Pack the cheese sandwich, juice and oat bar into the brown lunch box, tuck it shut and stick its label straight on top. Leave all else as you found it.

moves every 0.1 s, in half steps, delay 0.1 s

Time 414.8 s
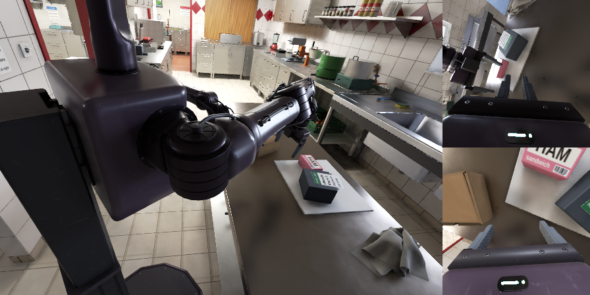C532 R583617439490598517552520417100e544540371 L550607422582556488443575465024e428557472

B453445500
B453446500
B454447499
B455449499
B456450500
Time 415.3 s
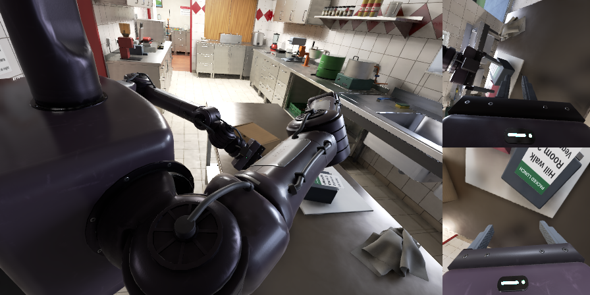C532 R585617399490598517551520417100e545540331 L552607382582556488443575465024e430557433

B458452500
B461454500
B463457500
B466461500
B469465499
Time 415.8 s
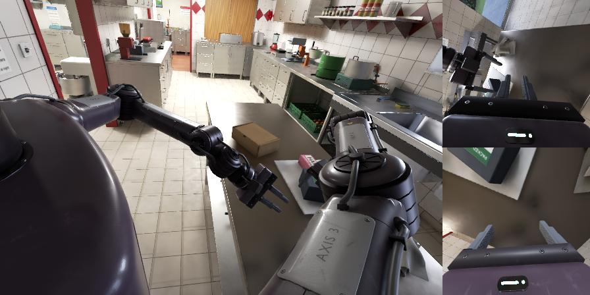C532 R586617366490598517551520417100e546540297 L553607348582557488443575465024e431557399

B473469499
B476472500
B480477500
B484481500
B488486500
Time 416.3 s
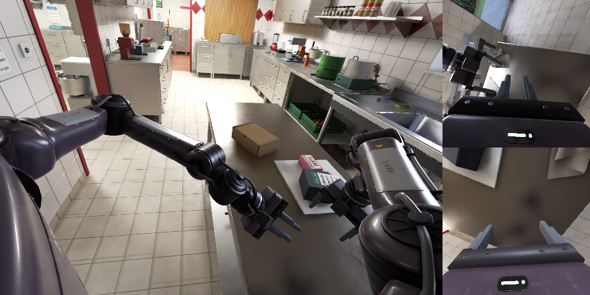C532 R586617345490598517551520417100e547540275 L554607328582557488443575465024e432557376

B492491500
B496496500
B499497502
B501493507
B502487514
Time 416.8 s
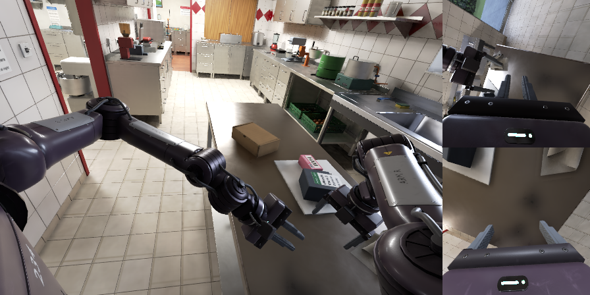C532 R586617341490598517552520417100e547540269 L554607324582556488443575465024e432557370

B503480520
B504473526
B505467532
B506462538
B507457544
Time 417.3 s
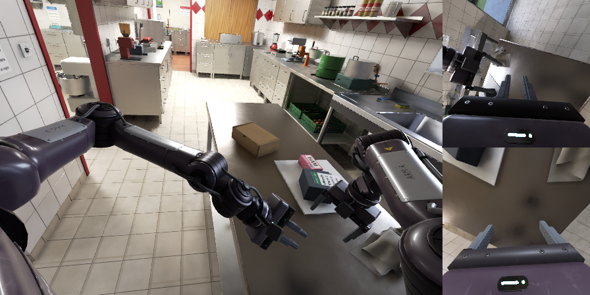C532 R587617346488598516559520422100e554540270 L557607325582556496447575460024e431557361

B508453549
B509449553
B510444556
B510440560
B511438563
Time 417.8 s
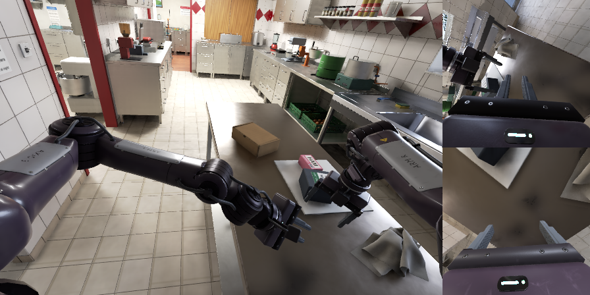C532 R587617356486598513574519435100e570540275 L561607330582556513456575450024e431557341

B512436566
B513434568
B513433569
B513433569
B513432569
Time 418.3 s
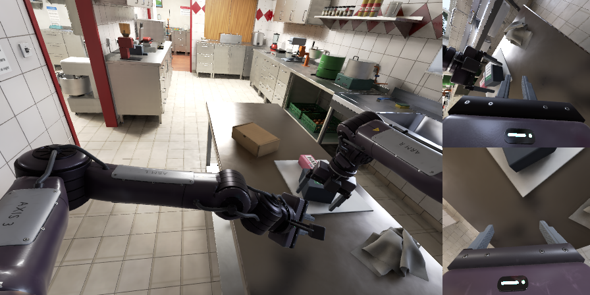C532 R585617368483598509588520456100e588540285 L566607337576556533470575440024e437557315

B512433568
B512434567
B512436565
B511438563
B511441560
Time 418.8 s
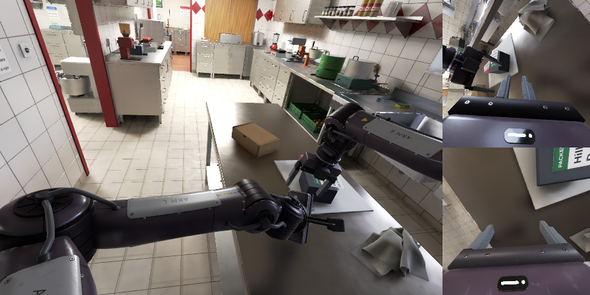C532 R580617380481598504596520480100e604540301 L570607345565557551486575435024e450557290

B510445556
B509450552
B508454547
B507458542
B505464537
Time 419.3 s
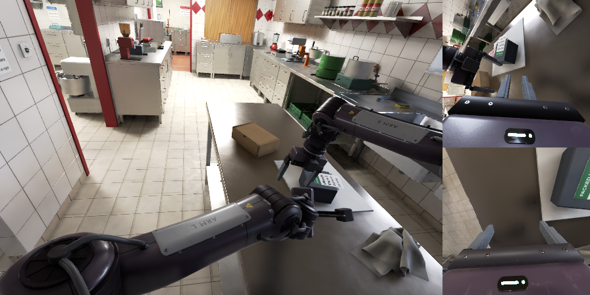C532 R573617388480598500598520500100e613540316 L571607352553557563500575433024e465557274

B504470531
B504475525
B503481519
B501488513
B500495506
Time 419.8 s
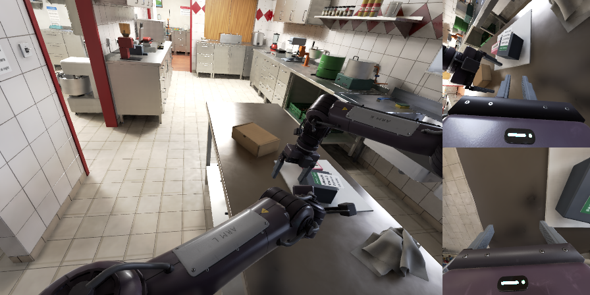C532 R570617392480598498598520510100e617540325 L571607355546557568506575434024e475557266

hold
hold
hold
hold
hold
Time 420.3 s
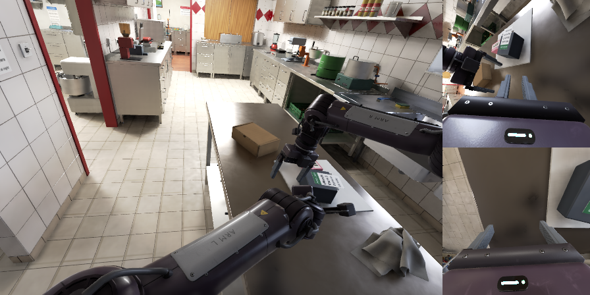C532 R569617392481598498598520510100e617540325 L570607355546556569507575434024e475557265

hold
hold
hold
R528492495501502509460e565490521 L501498498500500500476
R553484498503506519460e635484531
R577474502505508528460e668494519
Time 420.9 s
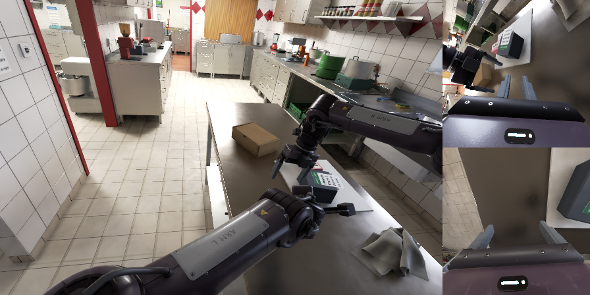C532 R570617392478598498597522510100e623538327 L570607355546556568507575434024e475557265

R589474501504508532460
R592470502503510534465
R589468505505510535500
R588474507503510534500
R589476510503510534500
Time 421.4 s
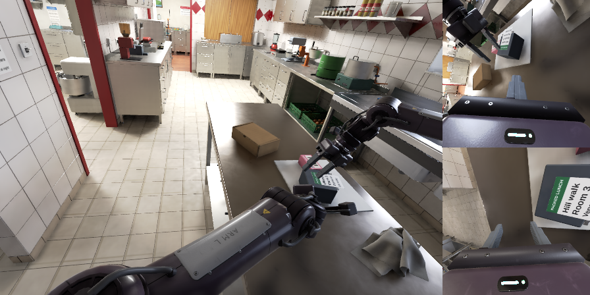C532 R593609394451587505587549503060e668540326 L571606355546557568507575434000e475557265

R589480510502508536500
R590480508502508536500
R591480506500508535500
R591480506500508535500
R590484508502506536500
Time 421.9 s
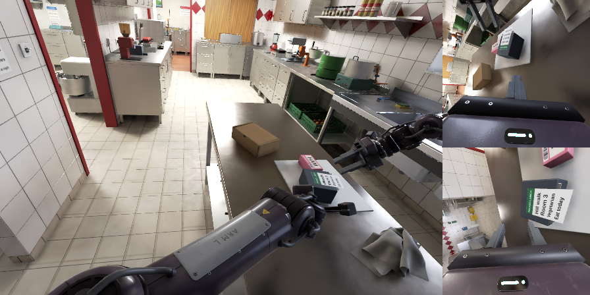C532 R618604397426567512567574497049e690548314 L571607355546557568507575434000e475557265

R591488506502506536500
R589490505500506535500
R585490504499506532500
R565492501501504524500
R540494497500502515500
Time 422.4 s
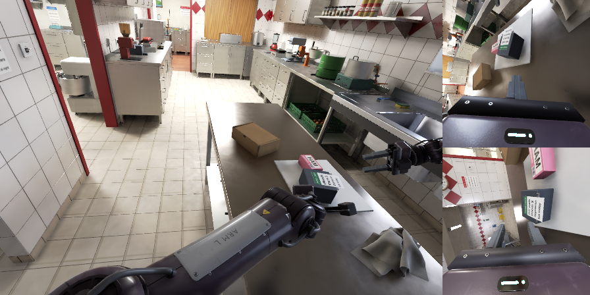C532 R644601400410539517539592494049e696553309 L571607355546557568507575434000e475557265

R517494496499502508500
hold
hold
R498498495
hold
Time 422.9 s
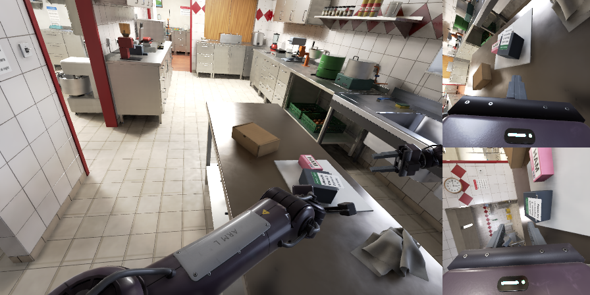C532 R650600401407532518532595494049e695554310 L571607355546557568507575434000e475557265

hold
R495498496 L497498497
R493498495 L495498496
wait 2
R498498495
hold
R495508496 L499498497
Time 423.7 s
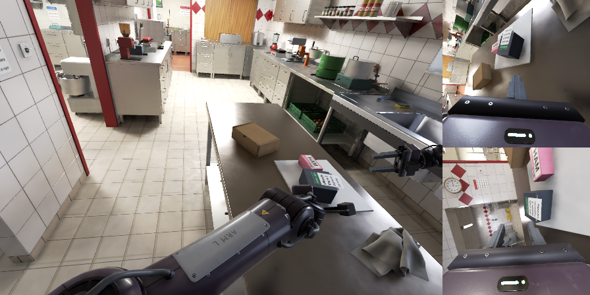C532 R649600401407532518532595494049e695554309 L570607355546557568507575434000e475557265

R491528496500498500500
R485550500
R478570506502498501500
R474574506
R465562505501498498500
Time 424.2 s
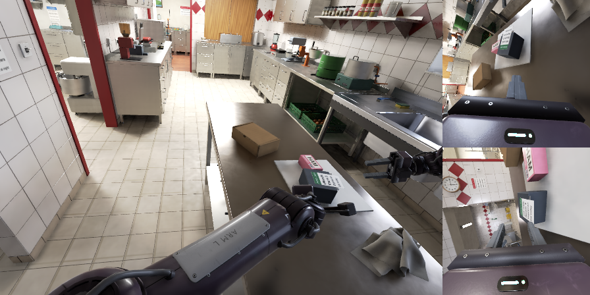C532 R646611401407532517532595494049e690558313 L570606355546557568507575434000e475557265

R462546503
R460532503
R462520503
R462514501
R466510503
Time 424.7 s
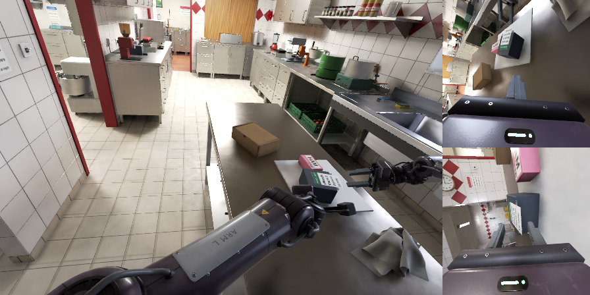C532 R637623404407533516532595495049e682565317 L570606355546557568507575434000e475557265

R470508500
R477504499
hold
hold
hold
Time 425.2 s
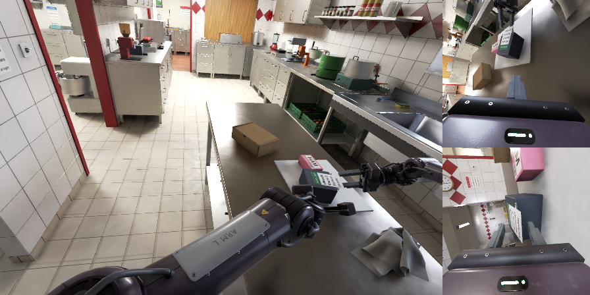C532 R630626405407533516532594495049e679567318 L570607355546557568507575434000e475557265

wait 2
R498498495500500500460
R498498495500500500460
R498496495500500500460
R498496495
R498496495500500500460
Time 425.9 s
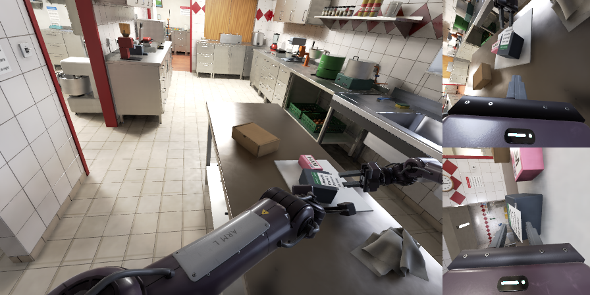C532 R630626405407533516532595495033e679567318 L570607355546557568507575434000e475557265

hold
hold
R498498495
hold
hold
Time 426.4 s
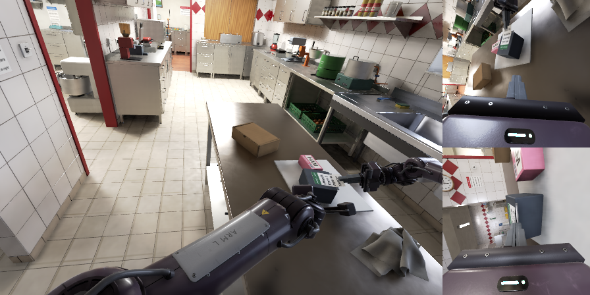C532 R630625405407532516532595495000e679567318 L570606355546557568507575434000e475557265

R500498494
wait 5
R498498495
hold
hold
hold
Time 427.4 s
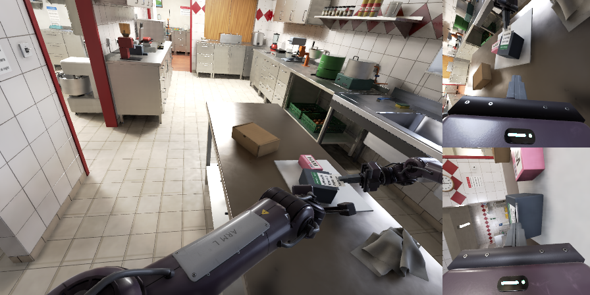C532 R630625405407532516532595495000e679567318 L570606355546557568507575434000e475557265

R500498494
R501486492
R504470491e518482493
R508454491
R513444490
R508434491
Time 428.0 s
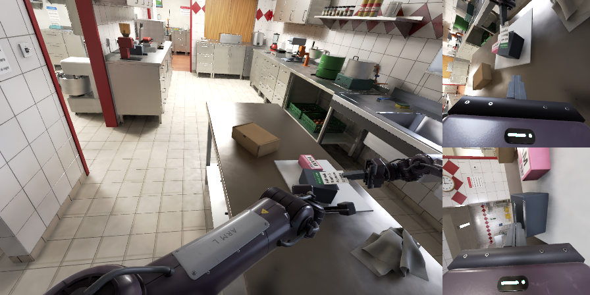C532 R632619404407533516532594494000e684564316 L570606355546557568507575434000e475556265

R509422493
R509418493
R509420493
R508438492
R507460494
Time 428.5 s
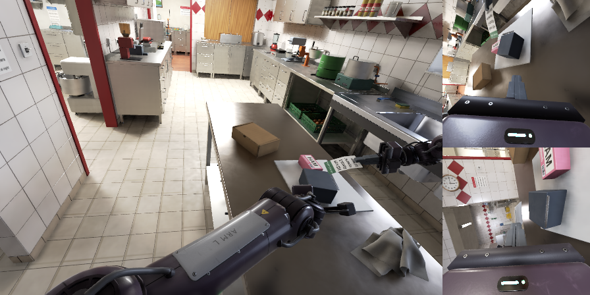C532 R635599403407533516532594495000e691555312 L570607355546557568507575434000e475556265

R503480497
R499492497
hold
hold
hold
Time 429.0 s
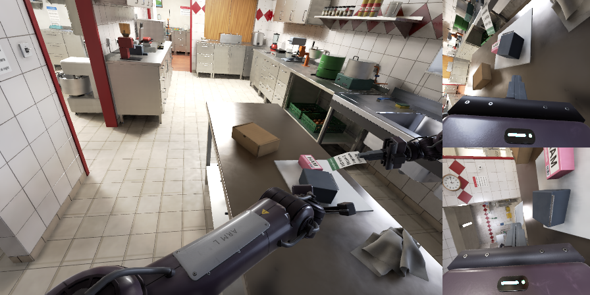C532 R636595403407533516532594495000e692553312 L570607355546557568507574434000e475556265

B499503497
B498508490
R496496494 B498514483
B497520476
B495526468
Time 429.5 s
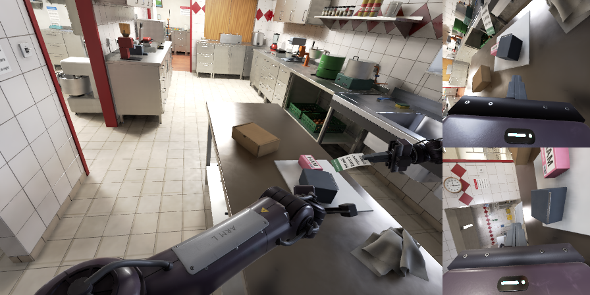C532 R639595400407533519532595493000e692553308 L572606354548557567504575433000e473556267

B494531461
B494536455
B494541450
B493546444
B493551438
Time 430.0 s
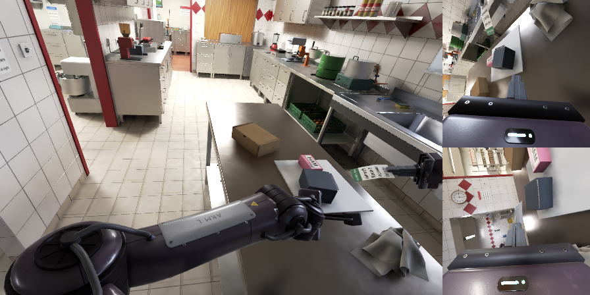C532 R650595382412533534530595488000e687553284 L576606348559557558493575434000e465556277

B492555433
B492557430
B492560426
B492563422
B492565420
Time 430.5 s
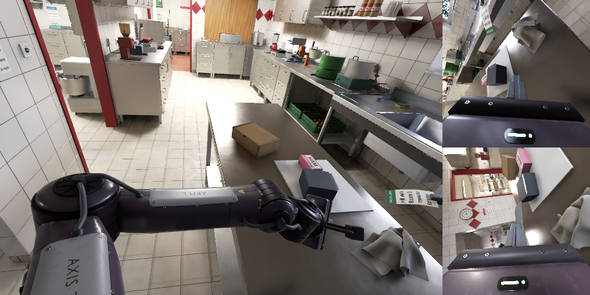C532 R661595350424533557526595480000e672553247 L580606337572557540476575438000e455556298

B492566419
B491567418
B491568418
B492568417
B492566418
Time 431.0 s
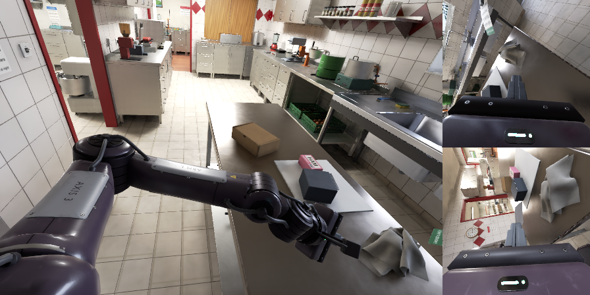C532 R662595311445533577519595473000e641553210 L582606324581557516458575448000e451556325

B492564420
B492563423
B492561425
B492558429
B492554433
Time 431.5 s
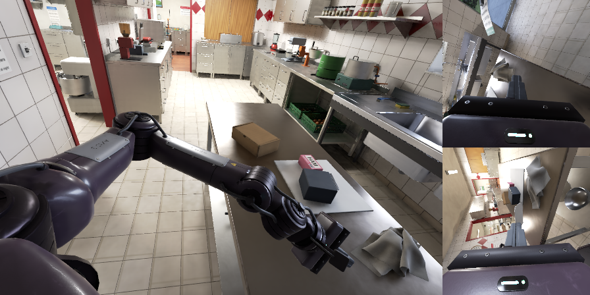C532 R653595276471533590510595469000e602553185 L580607311582557491444575463000e455557352

B492551438
B493547443
B494541449
B494536455
B495531461
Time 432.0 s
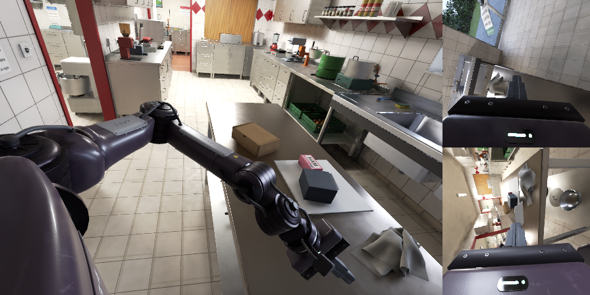C532 R639595252491533594503594467000e568553175 L575606303578557473438575476000e463556370

B496526468
B496520475
B497515482
B498508490
B500503496
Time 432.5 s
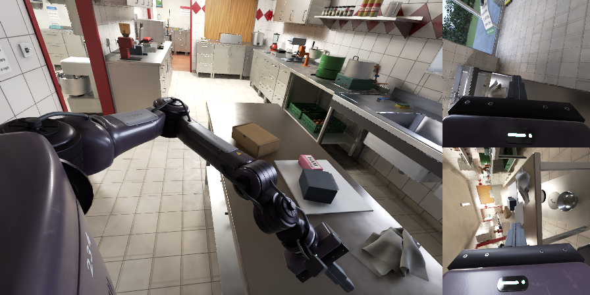C532 R631595242501533594500594467000e551553172 L573606299575557466436575483000e469556378

B501504500
B504509500
B506516500
R493494510500500500500 B509522500
B511528501
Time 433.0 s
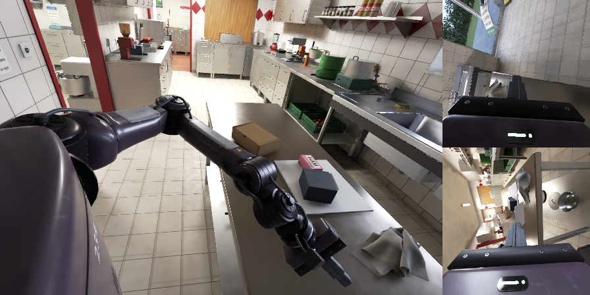C532 R631595246501532595500595468000e549553176 L573606304575557466436575483000e469556383

B513533500
R496500500 B514538500
B516543500
B518547500
B520551500
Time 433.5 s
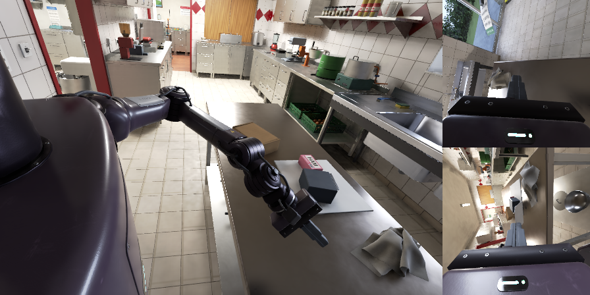C532 R629595269501532595499595468000e548553197 L570607326575557465436575483000e467556403

B521555500
B523558500
B524561500
B525564500
B525565500
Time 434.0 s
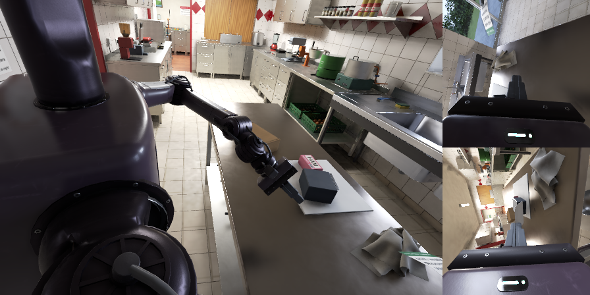C532 R626595303501532595499595468000e545553229 L568607360575557465436575483000e464556436

B526567500
B526568500
B526568500
B526566500
B525566500
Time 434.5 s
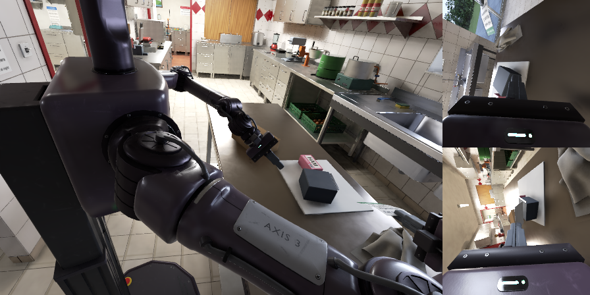C532 R622595343501532595499595468000e541553269 L564607400575557465436575483000e461556475

B525564500
B524562500
B523560501
B522557500
B521554500
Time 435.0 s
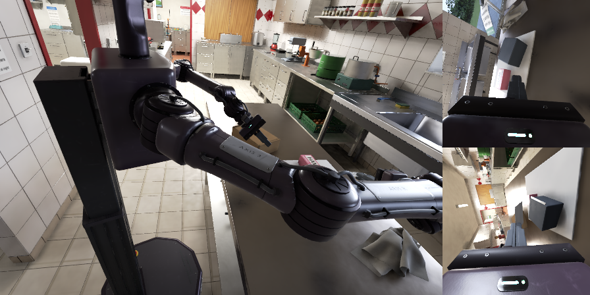C532 R619595380501532595499595468000e538553306 L561607437575557465436575483000e458556513

B519550500
B517546500
B516540500
B514535500
B512530500
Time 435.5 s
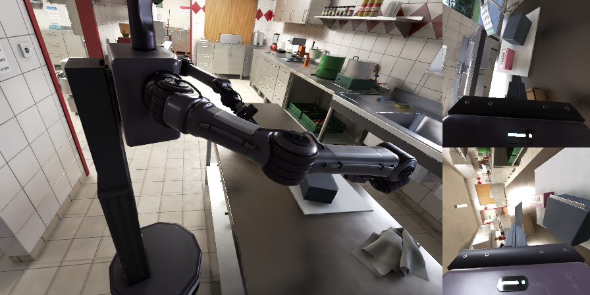C532 R617595407501533595500595467000e536553334 L559606464575556465436575483000e455556541

B509525500
B507519500
B505513500
B503507500
hold
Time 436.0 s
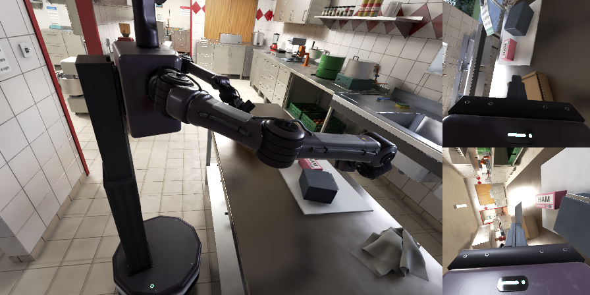C532 R616595419501533595500595467000e535553348 L557606476575556465436575483000e454556555

hold
hold
hold
hold
hold
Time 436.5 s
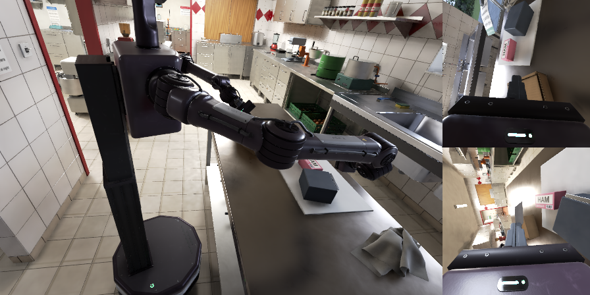C532 R616595418501532595499595468000e535553348 L558606475575557465436575483000e454556555

hold
hold
hold
R487500525497506501500
R479502554496514500500 L498500506499500502500
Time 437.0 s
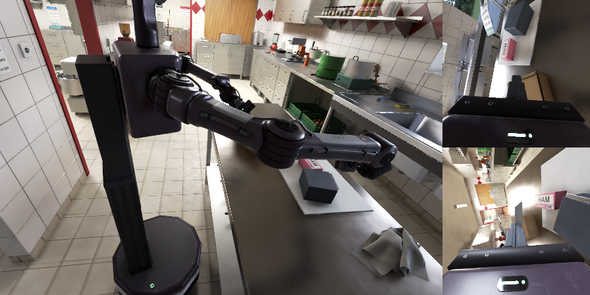C532 R616595419501533595499595467000e535553348 L558607475575557465436575483000e454556555

R473502575495522502500 L502502520495496511500
R470500587495528502500 L506504537490492519500
R468500595496530500500e478524480 L508506547487492525500
R468502597496530500500 L509510551488490529500
R466504596497528501500 L512508553489488530500
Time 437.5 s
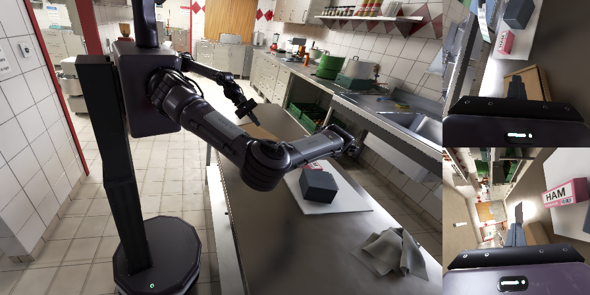C532 R609597441522538590490593464000e526562340 L560608484567565464426562474000e454555555

R464506596497528501500 L511508550489488530500
R457508591497530501500 L510506552490488528500
R448512587497530501500 L509508551490488528500
R442512582497528501500e515532537 L506508552492486529500
R435512577497528501500e517532542 L505506554494486530500
